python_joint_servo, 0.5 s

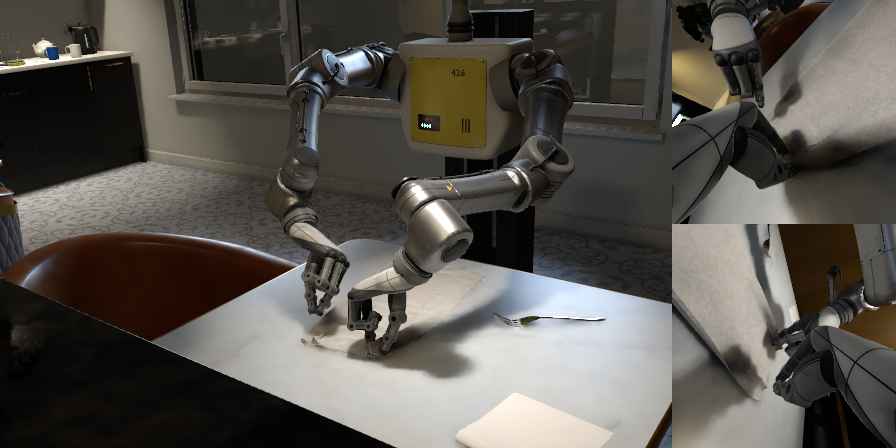R joints 102 6 -130 40 -151 -23 -124, 819 144 56, 61 15 -78, -12 99 10, 0, tips 18 44 133, 18 57 136, 7 47 73, -11 45 65. L joints 62 35 -34 48 87 -75 -75, 812 264 17, 18 1 -98, -13 99 -1, 1, tips 16 -36 134, 18 -58 136, 7 -47 80, -11 -44 71. Torso joints 602. Camera 1630 879 588, -72 -61 -33, -62 78 -6
right.servo_j([1.780, 0.106, -2.268, 0.691, -2.632, -0.395, -2.167])
right.gripper.move(0.000)
right.move_thumb(0.018, 0.044, 0.133)
right.move_index(0.018, 0.057, 0.136)
right.move_middle(0.007, 0.047, 0.073)
right.move_ring(-0.011, 0.045, 0.065)
left.servo_j([1.082, 0.603, -0.592, 0.839, 1.527, -1.301, -1.301])
left.gripper.move(0.001)
left.move_thumb(0.016, -0.036, 0.134)
left.move_index(0.018, -0.058, 0.136)
left.move_middle(0.007, -0.047, 0.080)
left.move_ring(-0.011, -0.044, 0.071)
torso.move(0.602)

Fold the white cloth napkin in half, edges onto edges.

right.servo_j([1.779, 0.105, -2.269, 0.688, -2.634, -0.397, -2.165])
right.move_thumb(0.018, 0.047, 0.132)
right.move_index(0.019, 0.054, 0.135)
right.move_ring(-0.011, 0.045, 0.064)
left.servo_j([1.083, 0.599, -0.595, 0.827, 1.525, -1.301, -1.307])
left.gripper.move(0.000)
left.move_thumb(0.018, -0.044, 0.135)
left.move_index(0.019, -0.052, 0.134)
